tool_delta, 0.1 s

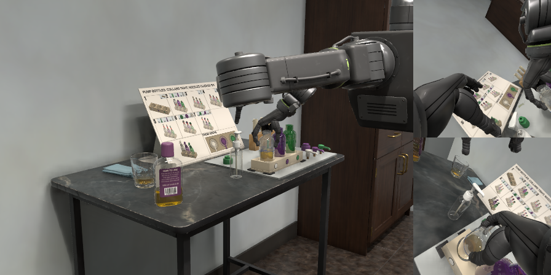R 192 299 1353, -3 100 0, -93 -3 36, 44, tips 12 10 105, 20 66 105, 6 68 105, -8 36 47, -18 35 43. L 84 176 1283, -7 77 64, 9 64 -76, 80, tips 13 7 104, 18 -86 105, 3 -85 106, -11 -86 103, -24 -86 87. Base. Camera 397, 0 20 98, 100 1 0

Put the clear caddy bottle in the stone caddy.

R500500500500500500486t500501500i499500500m500499500r500500500l499500500 L500500500500500500499t501500500i500500500m500500500r500500500l500500500 B500500500
